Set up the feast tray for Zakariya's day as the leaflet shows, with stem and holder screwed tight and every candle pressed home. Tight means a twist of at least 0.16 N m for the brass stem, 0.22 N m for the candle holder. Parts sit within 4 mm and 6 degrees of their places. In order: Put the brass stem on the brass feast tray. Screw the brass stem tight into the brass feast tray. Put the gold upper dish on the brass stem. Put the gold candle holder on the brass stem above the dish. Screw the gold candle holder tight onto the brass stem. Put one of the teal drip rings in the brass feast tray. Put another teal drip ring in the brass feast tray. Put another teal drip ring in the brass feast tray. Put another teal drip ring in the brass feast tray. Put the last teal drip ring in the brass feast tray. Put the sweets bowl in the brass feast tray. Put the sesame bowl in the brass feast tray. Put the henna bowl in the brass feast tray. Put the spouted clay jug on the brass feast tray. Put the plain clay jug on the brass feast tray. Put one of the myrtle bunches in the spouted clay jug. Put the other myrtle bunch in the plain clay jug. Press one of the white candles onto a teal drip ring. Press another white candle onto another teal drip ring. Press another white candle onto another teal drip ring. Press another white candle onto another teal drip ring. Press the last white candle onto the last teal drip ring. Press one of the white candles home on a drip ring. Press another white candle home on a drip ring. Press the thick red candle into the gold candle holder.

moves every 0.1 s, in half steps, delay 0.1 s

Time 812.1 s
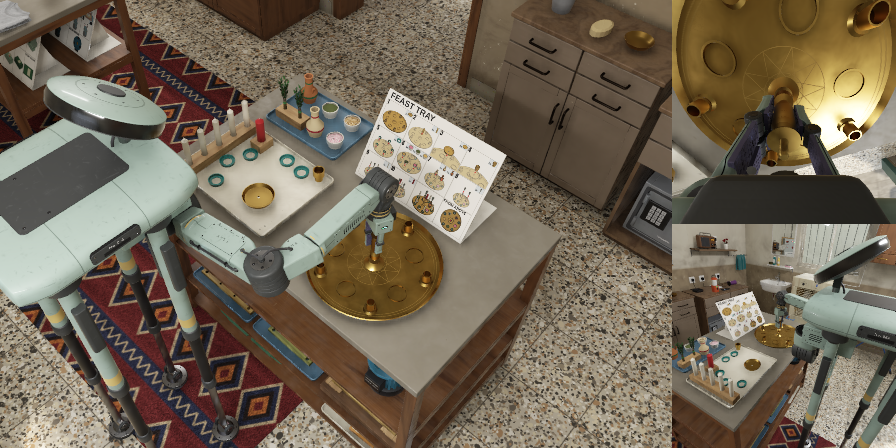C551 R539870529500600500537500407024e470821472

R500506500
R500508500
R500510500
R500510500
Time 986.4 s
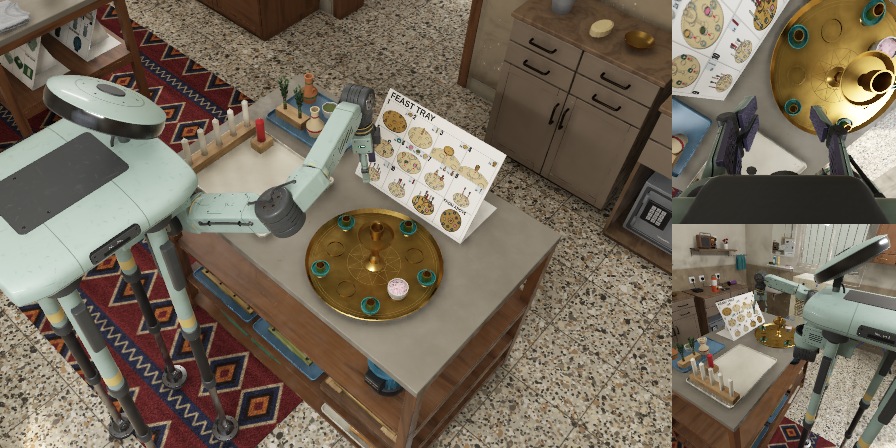C551 R532836573514599499493500400067e479797498

R479522609501494490500e533522569
R483522609501494490500
R485524607501494490500
R485526609501492490500
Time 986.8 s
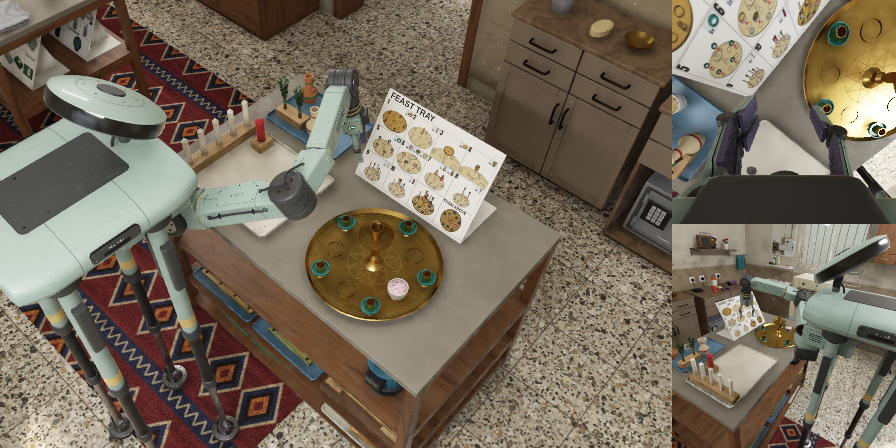C551 R528841596521598499498499400067e485799514

R487526609501492490500
R489526607501494490500
R491528608503494488500
R493532610503494488500
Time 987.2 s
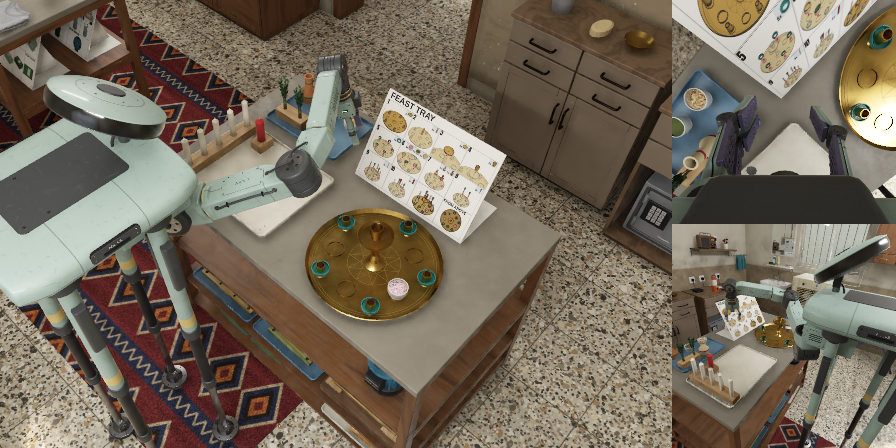C551 R525846620528596500502499400067e488800533

R495534608503494490500
R497534606500494494500
R499536606500494498500
R500542604502494498500
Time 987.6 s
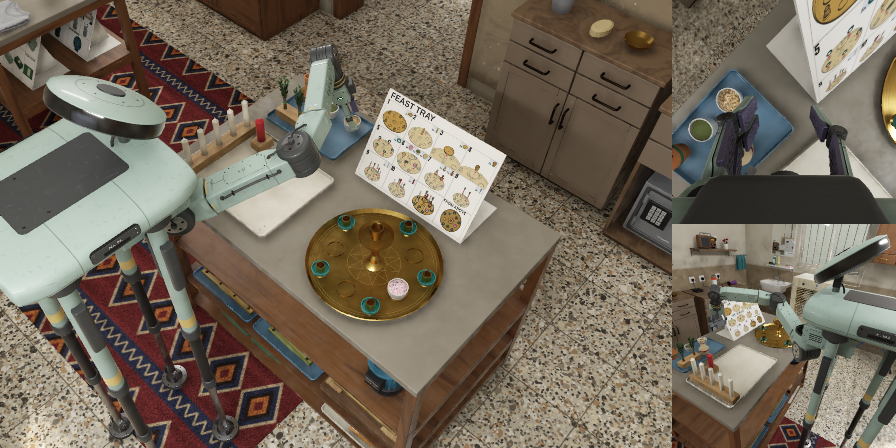C551 R524853644534594502507499400067e486805554

R502550602502494498500
R505556591502494498500
R506560577
R506562551
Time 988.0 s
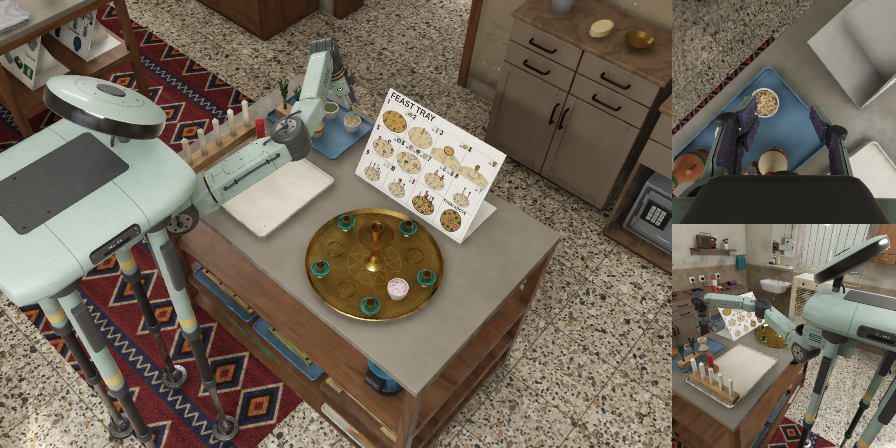C551 R524863665534594503510500401067e480813576

R506556527
R505542508
R502524502
R500512498
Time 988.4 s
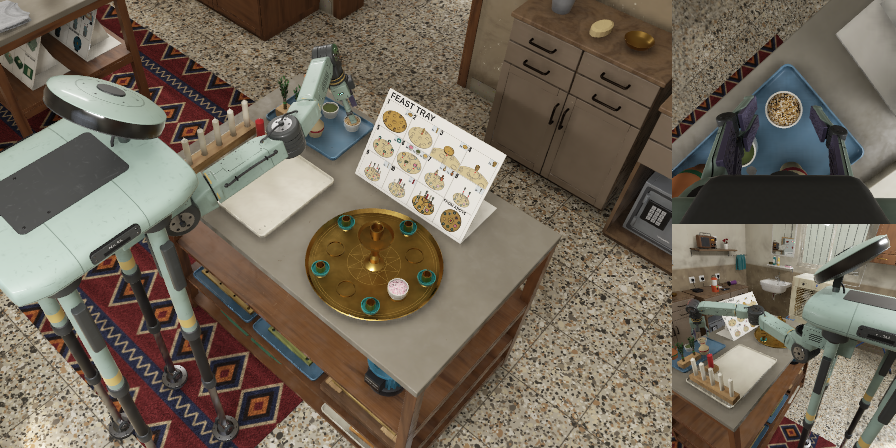C551 R524875673534594504511500401067e477820584

R502504498
hold
hold
hold
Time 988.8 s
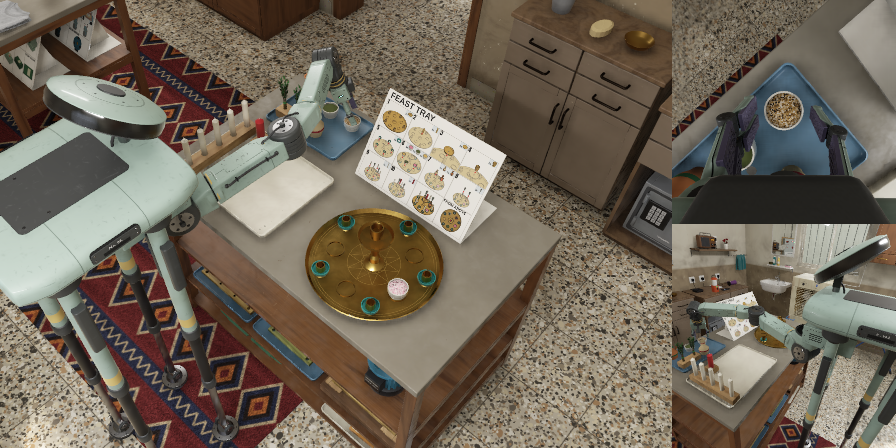C551 R525877672534594504511500401067e477821583

R502518500
R502534500
R502538500
R500528500
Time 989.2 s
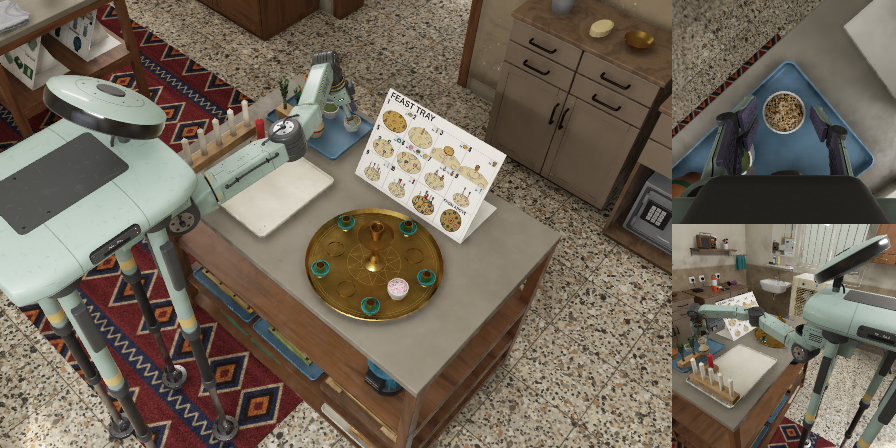C551 R525881672534594504511500401067e477823583

R500514500
R500504500
hold
hold
R500500500500500502480
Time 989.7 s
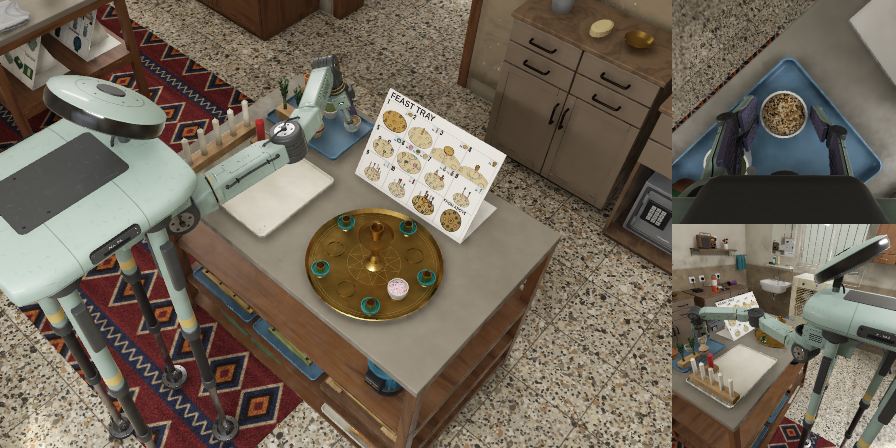C551 R525884672534594504511500401067e478824583

hold
hold
hold
hold
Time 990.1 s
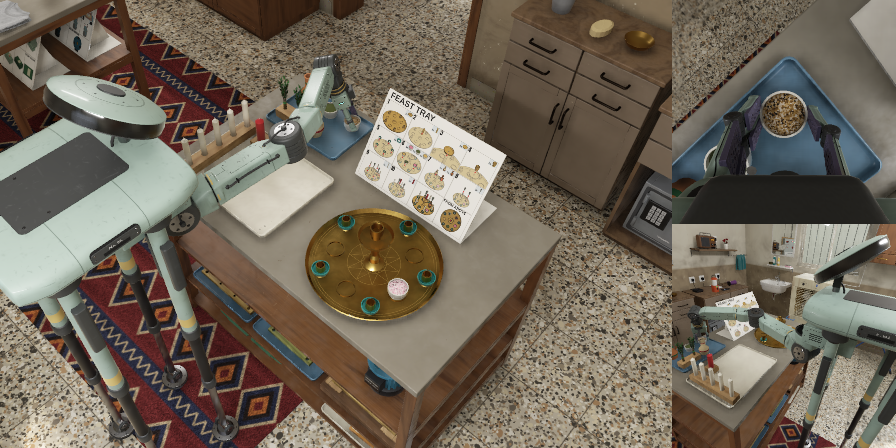C551 R525884672534594504511500401057e478824584

hold
hold
hold
R500488500
R500468500
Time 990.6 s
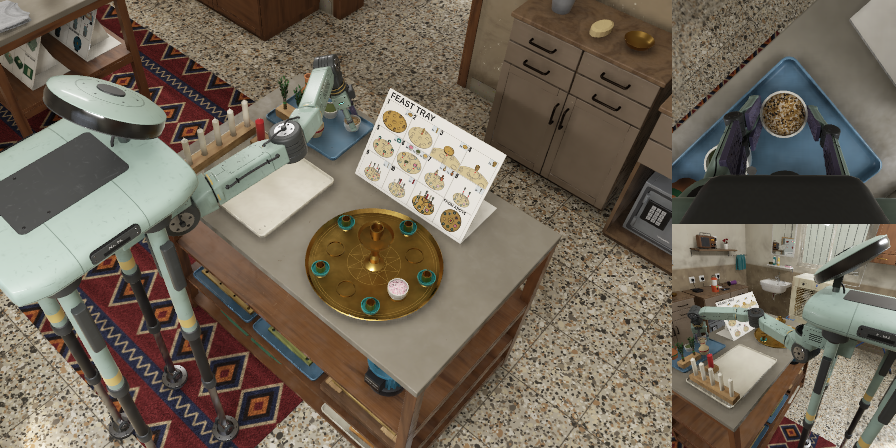C551 R525884672534594504511500401056e478824584

R496448494
R489436481
R481438456
R470450427
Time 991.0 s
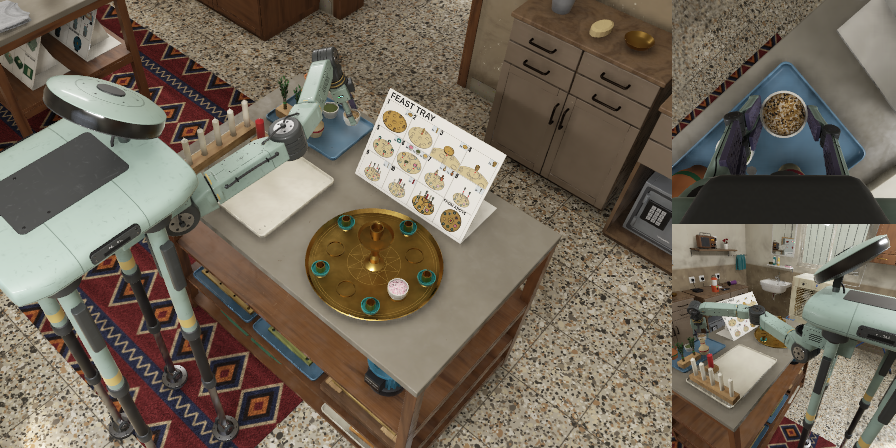C551 R524874671534594504511500401056e478819581

R466464405
R464476397498500502500
R467482391
R469488389e523482391
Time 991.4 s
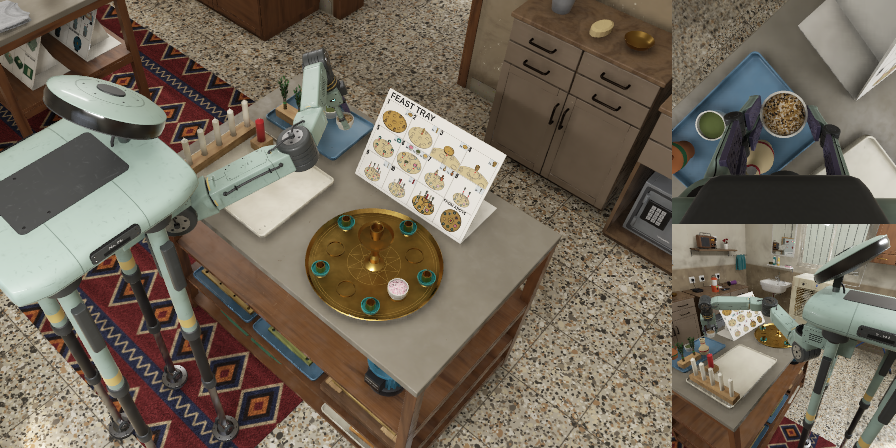C551 R517866653535594505511501401056e486810560

R471490387e515484391
R473494387
R477496386
R481496388
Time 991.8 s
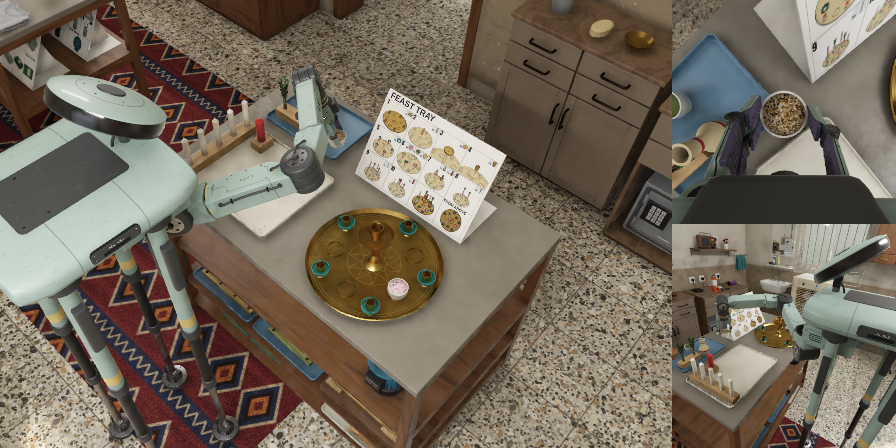C551 R511863629535594504512500401056e490805536

R485498388e489498391
R485500384e491528389
R489500385e485536388
R493500387e473524391
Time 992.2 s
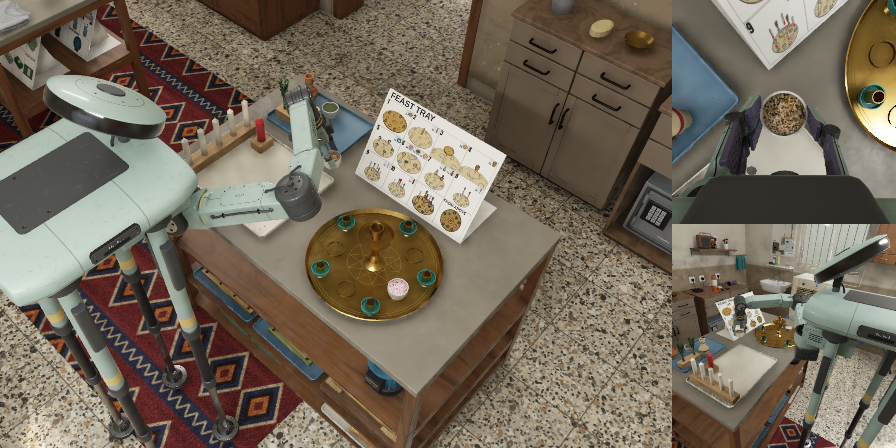C551 R507863605534594504512500401056e488806512

R495502387
R499504386
R503504386
R505508386
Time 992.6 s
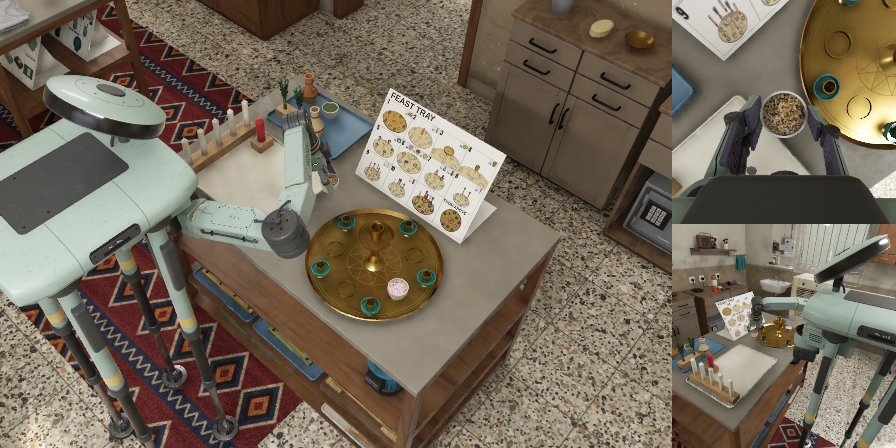C551 R506863581534594504512500401056e480810488

R507512388
R511516391e421516411
R514524397e422516423
R516536407
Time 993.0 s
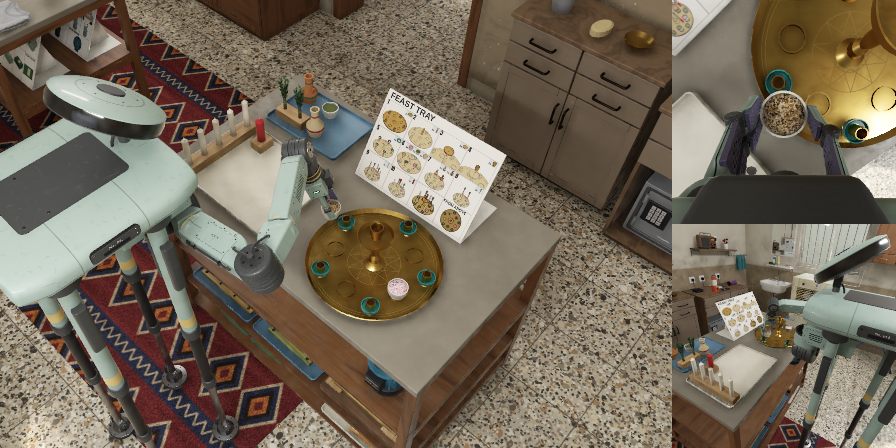C551 R507866557534594504512500401056e464815467

R511548437
R507558466
R503552488
R500536498
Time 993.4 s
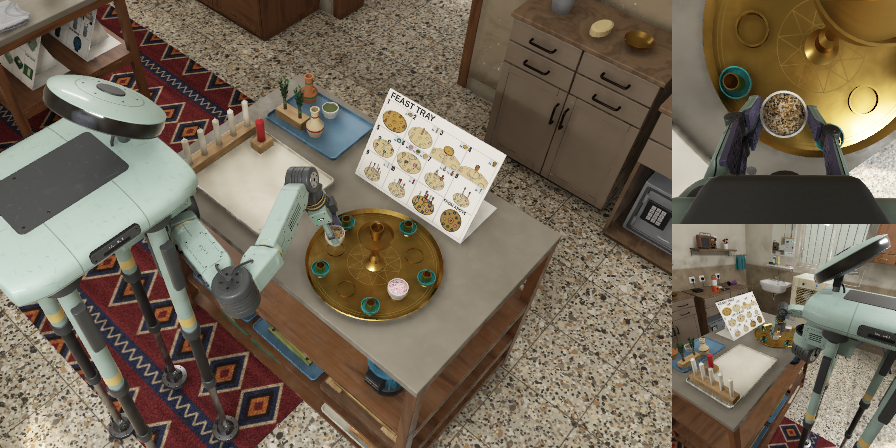C551 R510875542534594504511500401056e453822457

R500520500
hold
R500502500
hold
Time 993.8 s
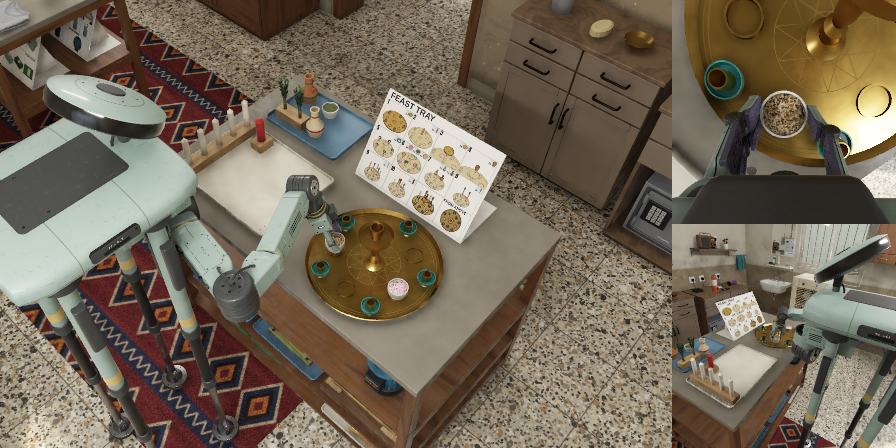C551 R510881542534594504511500401056e454824457

hold
R500500500
R502502500
R502506500
R502510502
R500510502
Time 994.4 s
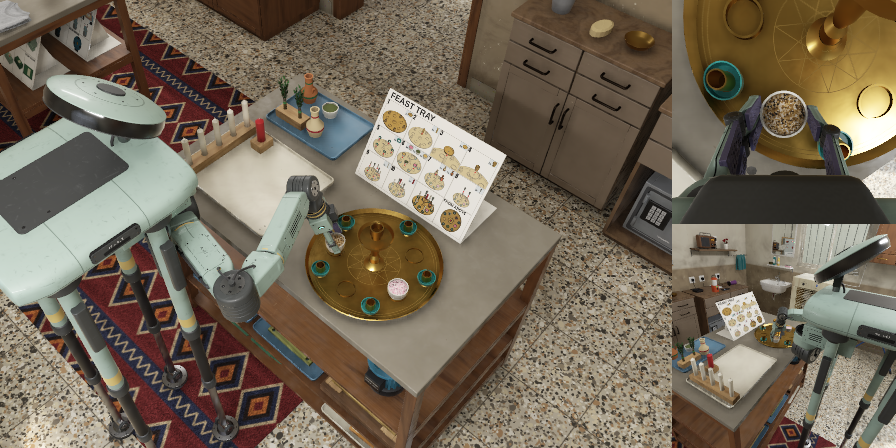C551 R510882542534594504511500401056e454824457

R500512500
R498510500
R500506500
R500498500
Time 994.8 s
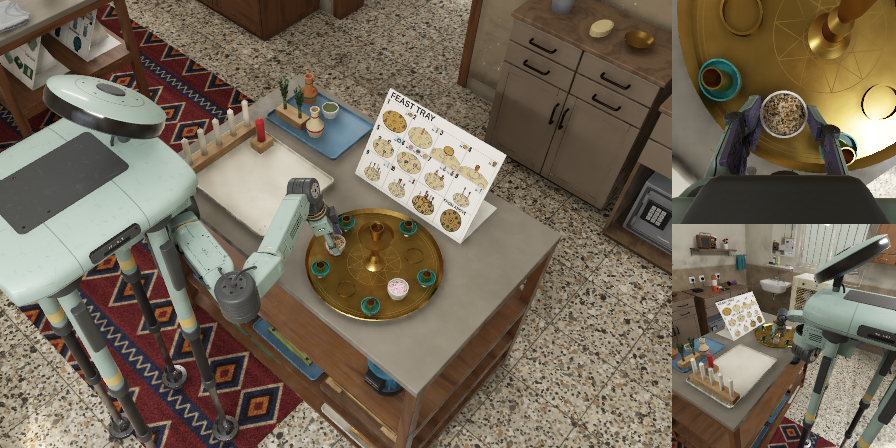C551 R510884542534594504511500401056e454825457

hold
hold
hold
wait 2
R500498500500500500514
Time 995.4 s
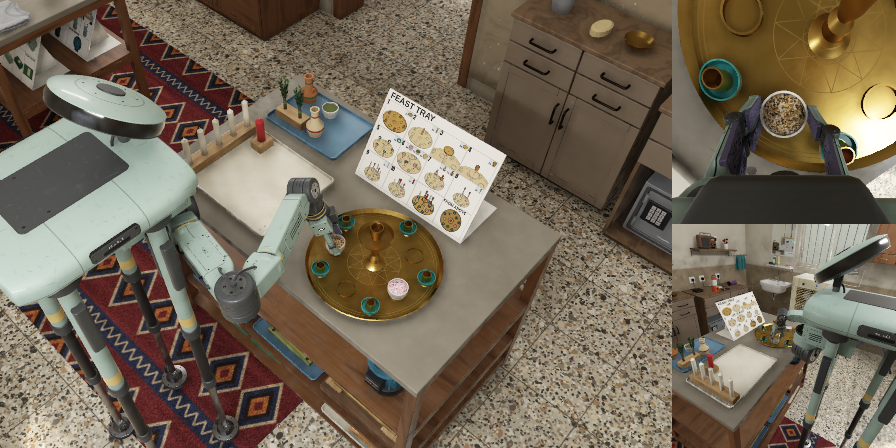C551 R510884542534594504511500401056e454825457

R500498500500500500510
hold
hold
R500494500
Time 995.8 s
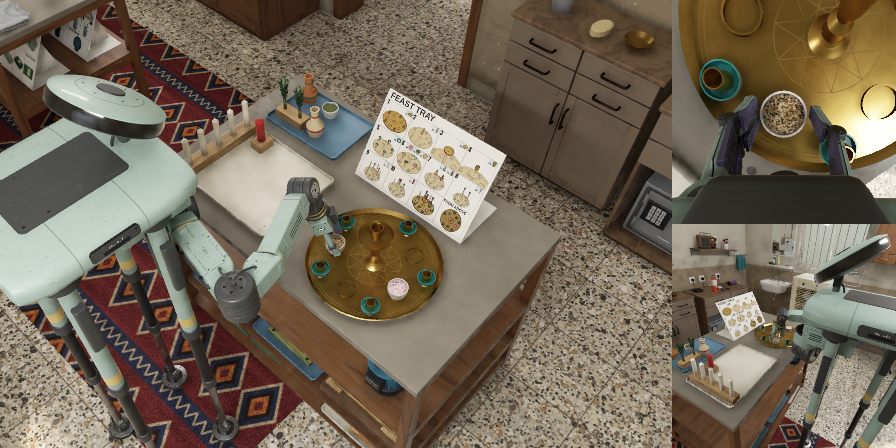C551 R510884542534594504511500401067e454825457

R500476500
R500456500
R500438504502502500500
R501430516502506500500
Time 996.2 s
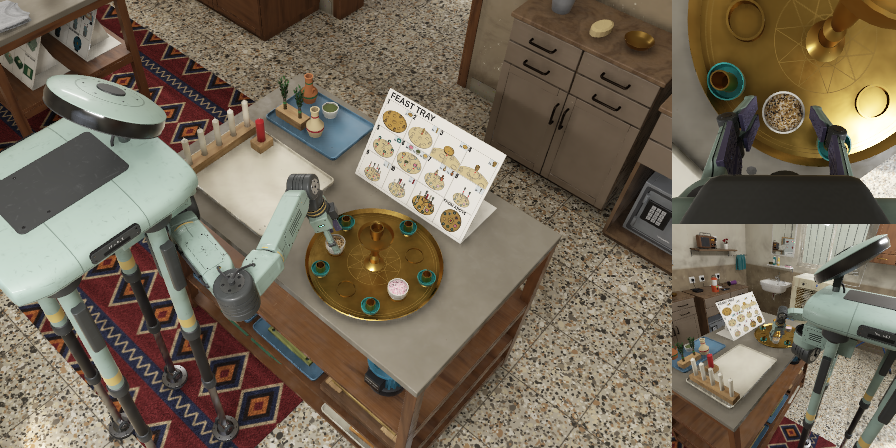C551 R510878542534594504511500401067e454822457

R500436546500514500500
R498446576498524500500
R498460594498530500500
R498468604500534502500
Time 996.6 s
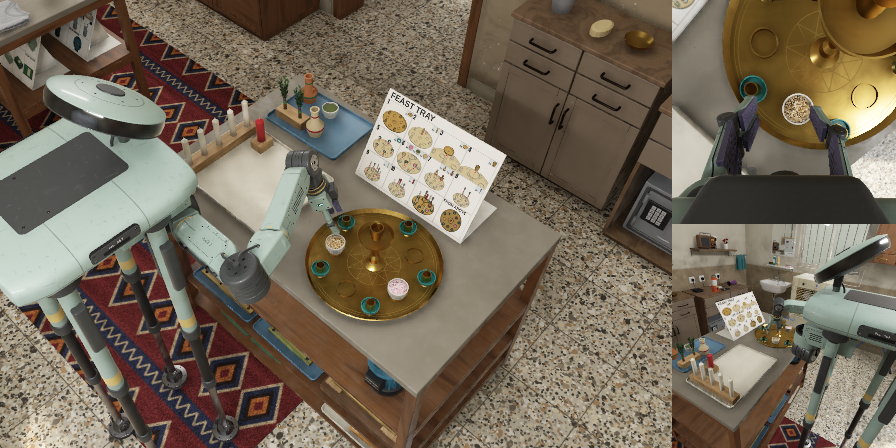C551 R510865551534594501501500400067e461813465

R497476606501534510500
R497482606505534516500
R497484610507534519500
R495484610508534521500
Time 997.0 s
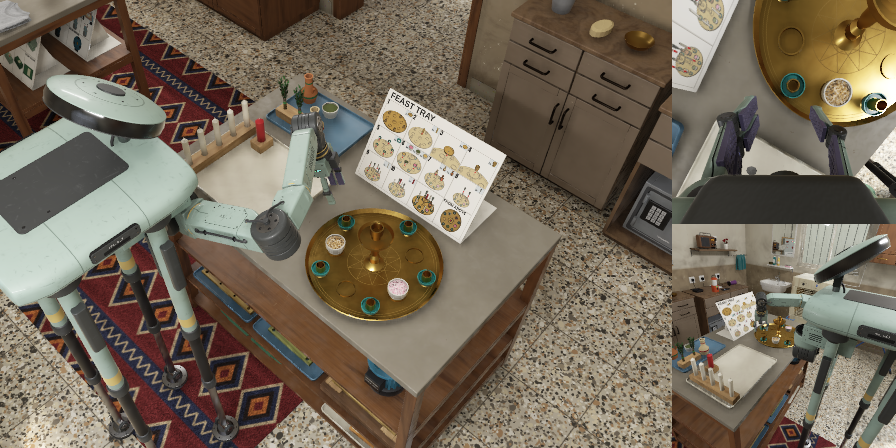C551 R509859573527596493476500403066e477804489

R495486608508534521500
R495488608510534521500
R497490606513534519500
R497490608515534519500
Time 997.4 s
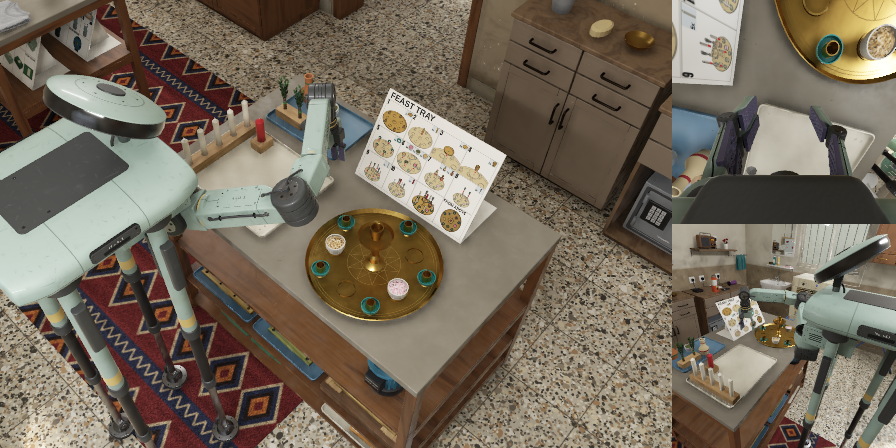C551 R509856597510599494452499412066e487803512

R497492608515534517500
R497494608517534515500
R497494608519534516500
R497496608519534514500
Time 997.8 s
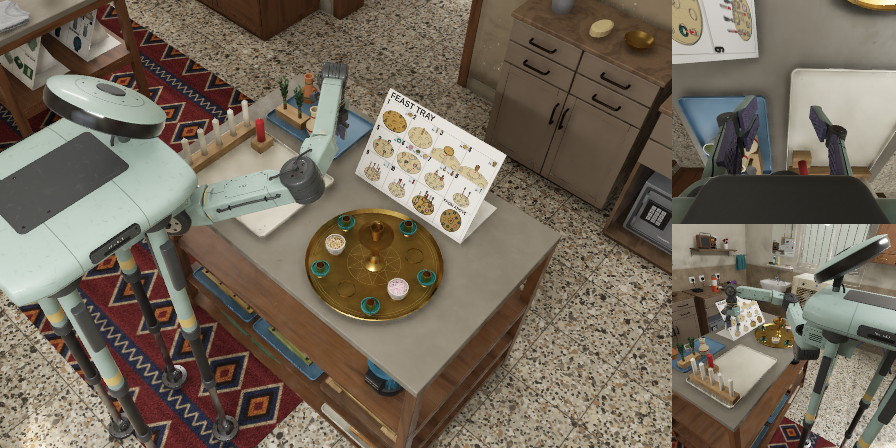C551 R508854621495600503431499428066e490806532

R499498610521536514500
R499498612521536512500
R499500610523534510500
R499504610521534508500
